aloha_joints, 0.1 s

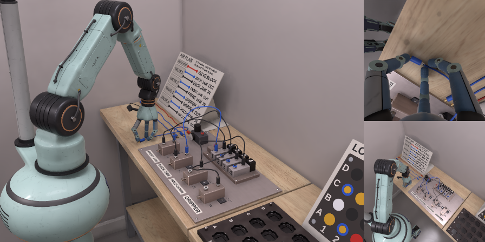R joints -24 40 109 2 33 23, 401 194 9, -12 0 -99, 99 -1 -12, 30, tips 0 -42 146, 15 8 146, -8 5 148. Torso joints 318. Camera -279 -1015 755, 53 73 -44, 81 -59 -2
[-0.416, 0.707, 1.898, 0.031, 0.577, 0.401, 0.21, 0.000, -0.042, 0.146, 0.015, 0.008, 0.146, -0.008, 0.005, 0.148, 0.318]

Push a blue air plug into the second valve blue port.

[-0.418, 0.692, 1.907, 0.034, 0.583, 0.401, 0.25, 0.000, -0.042, 0.146, 0.015, 0.009, 0.146, -0.017, 0.010, 0.149, 0.318]
